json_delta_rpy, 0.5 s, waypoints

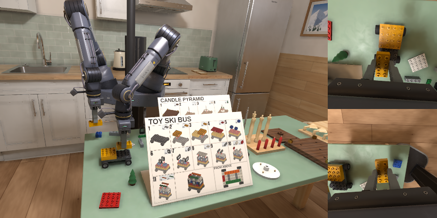R 390 -66 892, 0 0 -100, -85 -53 0, 25. L 531 125 859, 1 0 -100, -92 -40 -1, 30. Base. Camera 1252 353 1298, -94 -8 -34, -11 99 6

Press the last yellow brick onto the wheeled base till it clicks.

{"right": {"position": {"x": 0.1, "y": -0.1, "z": -0.4}, "grip": 0.00}, "left": {"position": {"x": -0.5, "y": -0.3, "z": -13.7}, "rotation": {"roll": 0.1, "pitch": 0.3, "yaw": -0.1}, "grip": 0.00}}
